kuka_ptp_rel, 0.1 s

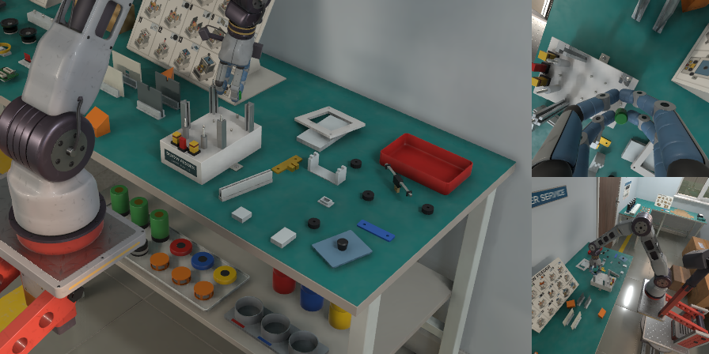R joints -1 31 106 12 48 -35, 823 47 130, -7 16 -98, 89 46 1, 0, tips 18 -7 144, 18 5 143, -18 16 146, -18 -14 146. Torso joints 355. Base. Camera -389 -1053 1100, 62 51 -59, 64 -76 2

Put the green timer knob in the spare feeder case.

PTP_REL {A1 -0.07, A2 0.09, A3 -0.08, A4 0.01, A5 -0.01, A6 0.06}
